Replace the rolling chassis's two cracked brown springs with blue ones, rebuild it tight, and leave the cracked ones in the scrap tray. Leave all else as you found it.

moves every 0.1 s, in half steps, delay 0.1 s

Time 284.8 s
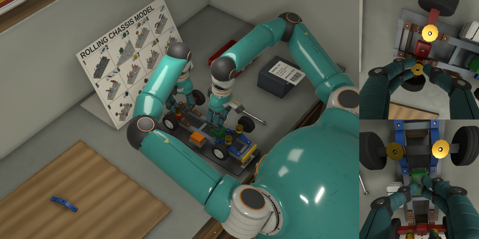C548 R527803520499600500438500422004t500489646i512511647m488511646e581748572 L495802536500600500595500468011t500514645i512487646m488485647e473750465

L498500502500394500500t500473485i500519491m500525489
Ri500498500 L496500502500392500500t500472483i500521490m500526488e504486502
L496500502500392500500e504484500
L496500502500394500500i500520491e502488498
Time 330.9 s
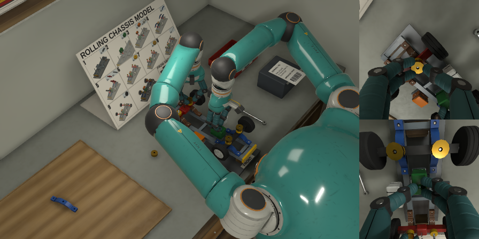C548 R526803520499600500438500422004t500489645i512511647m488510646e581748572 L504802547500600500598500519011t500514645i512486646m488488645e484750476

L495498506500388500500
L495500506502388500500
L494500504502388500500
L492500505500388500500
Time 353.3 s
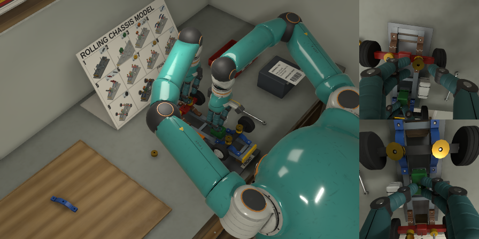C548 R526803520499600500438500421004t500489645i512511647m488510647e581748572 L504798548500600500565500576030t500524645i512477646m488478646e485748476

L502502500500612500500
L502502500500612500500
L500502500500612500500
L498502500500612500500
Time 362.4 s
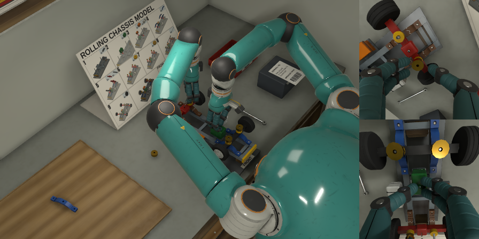C548 R526803520499600500438500422004t500489645i512510647m488511647e581748572 L503798548500600500487500599030t500524645i512477647m488477646e485747476

L500502502500616500500
L500502500500618500500
L502502500500616500500
Rt500494502 L500504500500614500500
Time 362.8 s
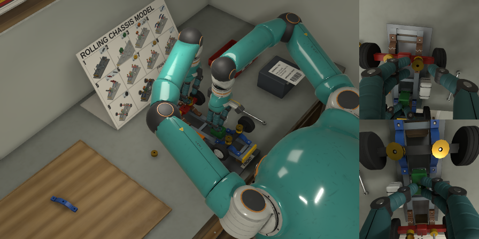C548 R526803520499600500438500422004t500489645i512510647m488510647e581748572 L504798548500600500568500573030t500524645i512477647m488477646e485749477

Ri500505502 L498510500500612500500
L498510500500592500500
L498508502500568500500
L498510502500536500500
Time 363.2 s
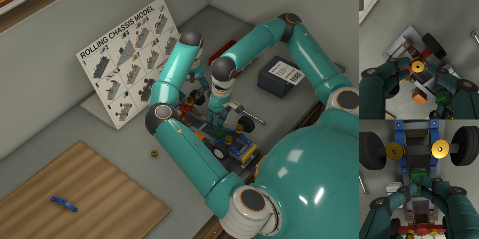C548 R526803520499600500438499422004t500489645i512510646m488510646e581748572 L504800548500600501600500503030t500524645i512477647m488477646e484751476

L498514502
Rm500501500
L498506502
Rt500495503
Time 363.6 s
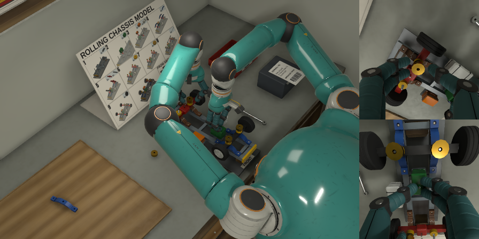C548 R526803520499600500438499422004t500489645i512510646m488510646e581748572 L504801548500600501599501487030t500524645i512477647m488477646e484752476

hold
Lt500496500i500504500m500504500
Li500505500
Lt500496500i500505500m500505500
Lt500496500i500505500m500505500
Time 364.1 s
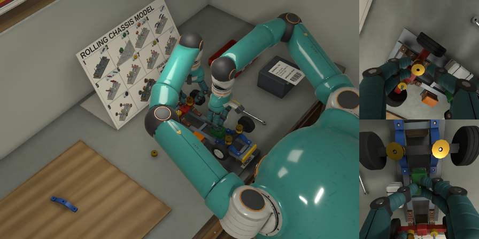C548 R527803520499600500438500422004t500489645i512511647m488511646e581748572 L504802548500600501599501487024t500521645i512480647m488479646e484752476

Lt500496500i500505500m500505500
Lt500496500i500505500m500505500
Lt500501500i500505500m500499500
Lt500499500i500501500m500501500
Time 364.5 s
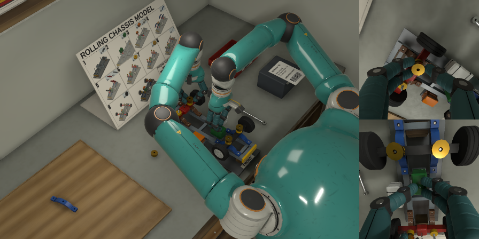C548 R527803520499600500438500422004t500489645i512511647m488511646e581748572 L504802548500600501599501487016t500518645i512485647m488484647e484752476

Lt500488495i500508496m500509496
Lt500478490i500515493m500517493
Lt500481491i500514494m500515494
Rt500494503 Lt500480490i500515493m500517493
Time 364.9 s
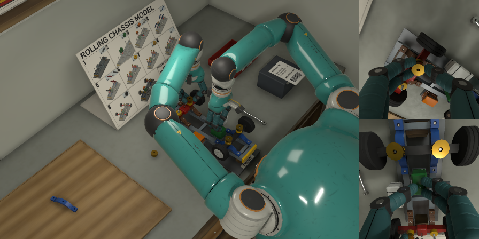C548 R527803520499600500438500422004t500489645i512511647m488511646e581748572 L504802548500600501599501487013t500516645i512487646m488485646e484752476

hold
L498500500498496500500i500514494
L498500500498478500500
Ri500504503 L498500502500456500500t500479490i500514494m500519492
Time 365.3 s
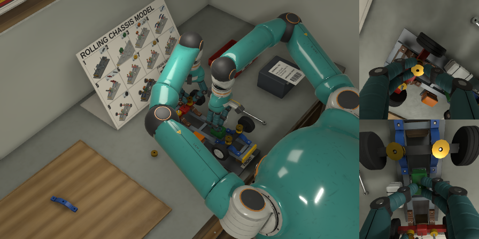C548 R527803520499600500438500422004t500489645i512511647m488511646e581748572 L504802548500600500599500489011t500515644i512489645m488485646e484752477

L496500502500428500500t500476488i500517493m500521491
L496500500500406498500t500477488i500516493m500520491
L496500502500396500500t500479490i500514494m500519492e502488498
L496502502500392500500t500477488i500516493m500521491
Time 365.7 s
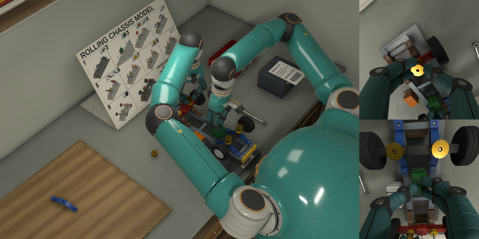C548 R526803520499600500438499422004t500489645i512510647m488511646e581748572 L504801548500600500593500538011t500515644i512489645m488485646e484752477

Rt500494502 L498500502500392500500t500474486i500518492m500523490
Ri500505502 L496502502500394500500t500473485i500519491m500525489
L496502502500394500500
L496500502500394500500m500525488
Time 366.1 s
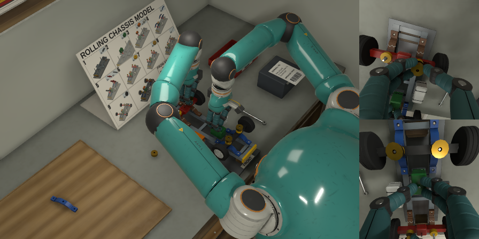C548 R526803520499600500438499422004t500489645i512510647m488511646e581748572 L503801548500600500537500593010t500514644i512490645m488484646e484750476

L498500500500394500500
L498500500500394500500
L498500500500394500500
L498500500500392500500
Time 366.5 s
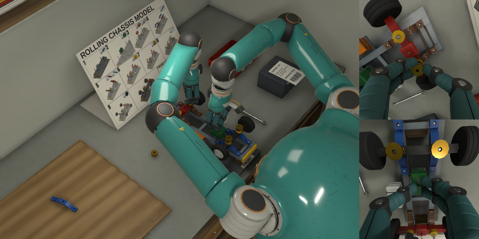C548 R526803520499600500438499422005t500489645i512510646m488511646e581748572 L503801548499600500460500592010t500514644i512490645m488484646e484748476

Ri500506502m500499500 L498502500500392498500
Rt500495503 L498502500500394498500
L498502500500394500500
Rt500495503i500506503 L500502500500394500500
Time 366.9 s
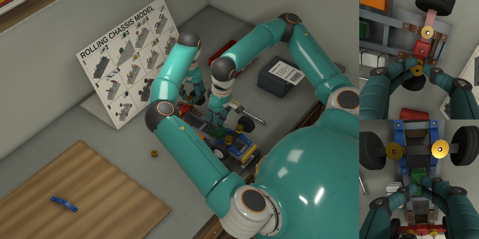C548 R526803520499600500438500422005t500489645i512510646m488511646e581748572 L503801547500600500406500535010t500514644i512489645m488484646e484747475

L500502500500394500500
L498500502500392500500
L498500502500394500500e506484500
L498502502500398500500e506482498
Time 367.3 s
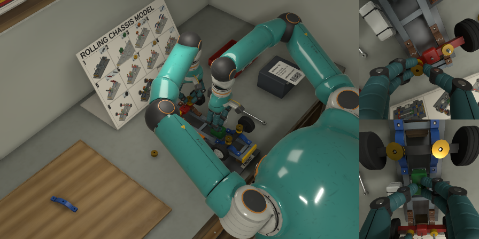C548 R526803520499600500438500422004t500489645i512510647m488510646e581748572 L503801547500600500409500458010t500514644i512489645m488484646e484745475

L498502502500416500500
L498504502500438498500
L498500502500466500500t500474486m500526487
L496496502
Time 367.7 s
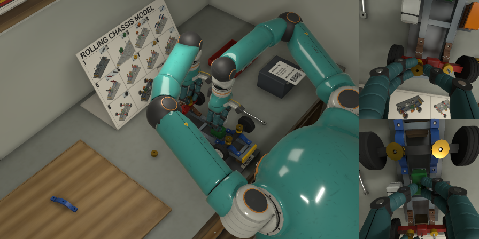C548 R527803520499600500438500422004t500489645i512511647m488510646e581748572 L504801547500600500451500413010t500514644i512490645m488484646e485742475

L496496502
hold
hold
hold
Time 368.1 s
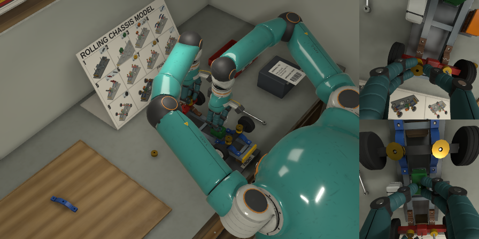C548 R527803520499600500438500422004t500489645i512511647m488510646e581748572 L504801547500600500456500410010t500514644i512489645m488484646e486741475

L496492502
L496484502
Ri500505502 L498482502
L500482500500504500500t500479490i500514494m500523489
L496478498500514500500t500482492i500511496m500520491
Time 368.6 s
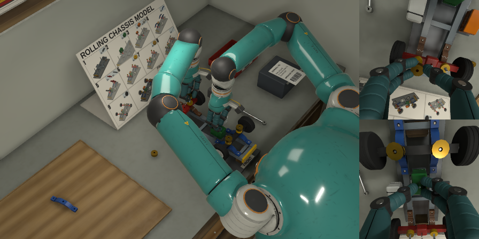C548 R526803520499600500438500422004t500489645i512511647m488510646e581748572 L503798547500600500456500410010t500514644i512490645m488484646e486740474

L492476495500524500500
Rt500494502 L478486480500530500500
L467498463498534500500
L458506453498534498500
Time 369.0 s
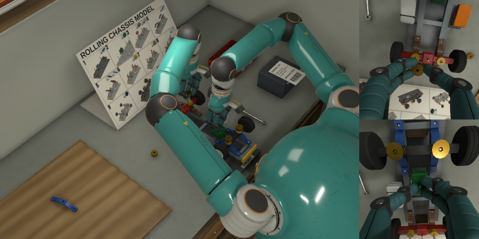C548 R527803520499600500438500422004t500490645i512511646m488510646e581748572 L502793545500600500442500418011t500515644i512489646m488484646e484738472

Rt500494503i500504503 L458506455500534498500
Rt500494503m500501501 L460506455500532500500e460496453
L460504453500534500500e464496453
Ri500505503 L460504453498534500500
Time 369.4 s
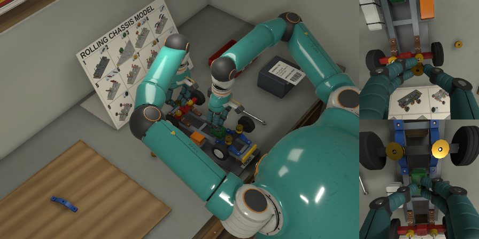C548 R526803520499600500438499422004t500489645i512510646m488510646e581748572 L493794534500600500424500435011t500515644i512489646m488485646e475738462

Rm500501500 L460506453498532500500
L458506455500532500500
Rm500502500 L458506455500534500500
Rm500501500 L460506455498534498500
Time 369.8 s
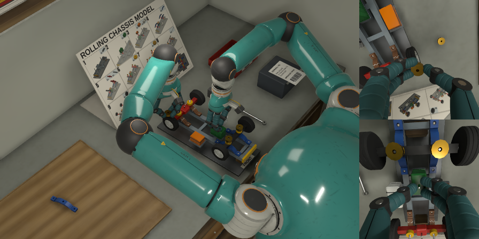C548 R526803520499600500438499422004t500489645i512510647m488510646e581748572 L485795524500600500410500456011t500515644i512489646m488485646e467739451

L462506455498532498500
L462504455498532500500
Rt500495503i500506503 L462506455498534500500
L460506455500534500500
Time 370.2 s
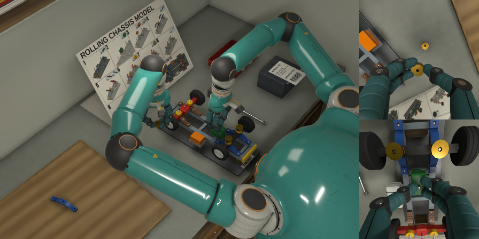C548 R526803520499600500438499422004t500489645i512510647m488511646e581748572 L476796513500600500402500480011t500515644i512489646m488485646e462740440

L458508455500532500500
L463528465500530500500
L472552476500528500500
Ri500506502 L476568482498526500500
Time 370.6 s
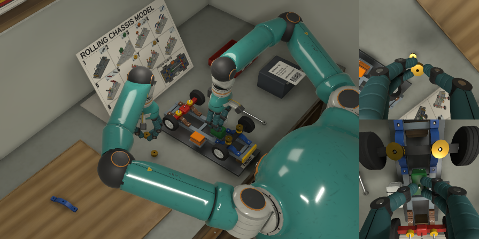C548 R526803520499600500438500422004t500489645i512510647m488511646e581747572 L468799504500600500400500505011t500515644i512489646m488485646e458743430

L480572482498524500500
L482574481500524500500e490526481
L485568485500522500500
Rt500494502 L491550491500514500500
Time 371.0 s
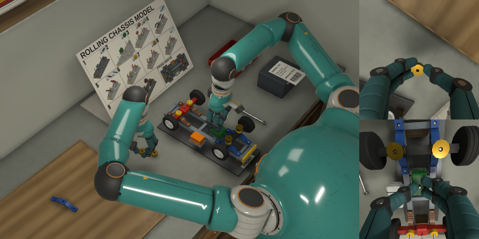C548 R527803520499600500438500422004t500489645i512511647m488511646e581748572 L464814500500600500403500524011t500515644i512489646m488485646e456749426

L494528499
L498522500
L500522502500500500500
Ri500505503 L500520502
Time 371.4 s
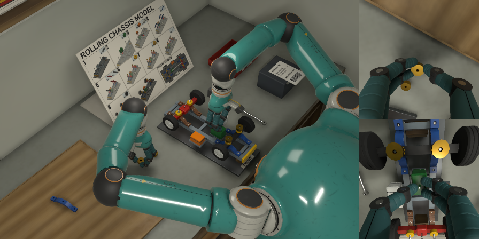C548 R526803520499600500438500422004t500489645i512511646m488510646e581748572 L463822498500600500405500530011t500515644i512489646m488485646e455753425

L500520502
hold
hold
Rt500495503
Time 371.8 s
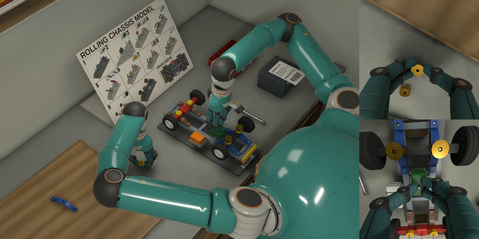C548 R526803520499600500438499422004t500489645i512510646m488510646e581748572 L463826498500600500405500530011t500515644i512489646m488485646e455755425

hold
Lt500486494i500508496m500516493
Lt500495498i500503499m500506498
Lt500501500i500499500m500499500
Lt500502500i500498500m500498500
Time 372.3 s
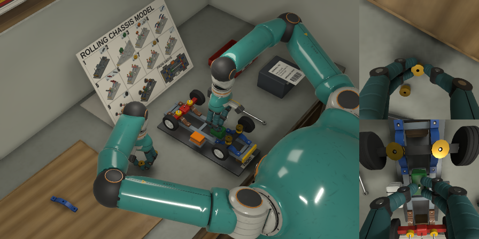C548 R526803520499600500438500422004t500489645i512510647m488510646e581748572 L463826498500600500405500530012t500516645i512489646m488484646e455755425

Lt500503500i500497500m500497500
Lt500503500i500496500m500496500
Lt500506500i500489500m500494500
Li500491501m500496500
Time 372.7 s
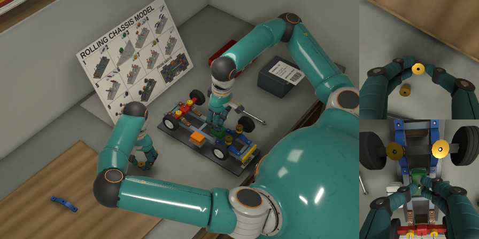C548 R526803520499600500438500422004t500489645i512510647m488510646e581748572 L463826498500600500405500530020t500519645i512485646m488480647e455754425

hold
hold
Lt500500501
L498498502
Rt500494503 L498492502
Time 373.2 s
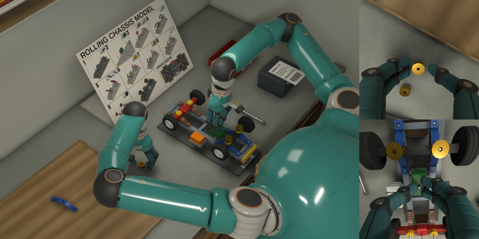C548 R526803520499600500438500422004t500489645i512510647m488510646e581748572 L463826498500600500405500530029t500524645i512477647m488477647e455754425

L500470502500506500500
L500448502500512500500
L498438504500514500500
L501436508500514500500
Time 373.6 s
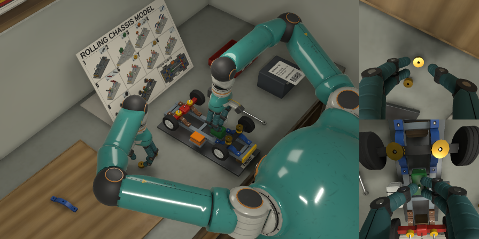C548 R526803520499600500438500422004t500489645i512510647m488510646e581748572 L463817498500600500406500535029t500523646i512477647m488477647e455752425

L516434521500518500500
L531434534498524498500
L536436543498526500500e516468545
L534442547500526500500
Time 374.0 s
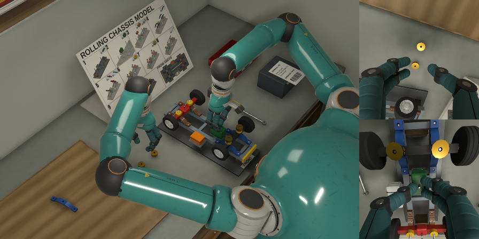C548 R526803520499600500438500422004t500489645i512510647m488510646e581748572 L468803503500600500413500549029t500523646i512477647m488477647e457746428

L541460555500524500500
L545486562500520500500
L550498568500516500500
L552500570500516500500
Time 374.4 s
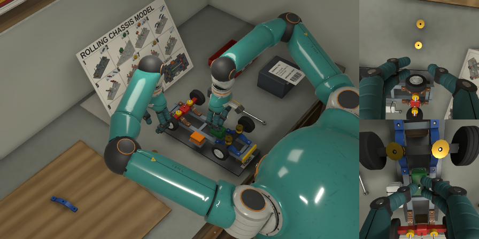C548 R526803520499600500438500422004t500489645i512510647m488510646e581748572 L477796516500600500422500563029t500523646i512477647m488477647e461742441

L554502570500516500500
L554506568500516500500
Ri500506502 L549506564500514500500
L543506555502512500500
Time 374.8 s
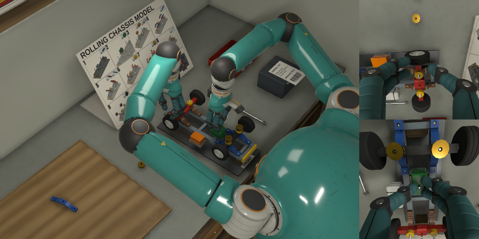C548 R526803520499600500438500422004t500489645i512510647m488510646e581748572 L489796530500600499430501572029t500523646i512477647m488477647e469743457

Rt500494502 L527514534502508500500
L509520513
L498516502
Rt500494503i500505503
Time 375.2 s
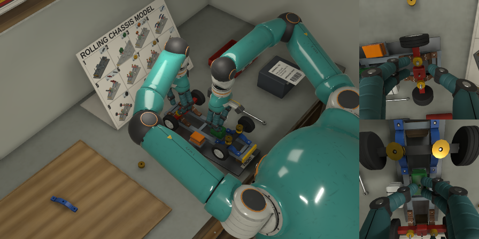C548 R526803520499600500438500422004t500489645i512511646m488510646e581748572 L494799536500600500434500575029t500523646i512477647m488477647e474745465

hold
hold
L498510502
L498516502
L498518502
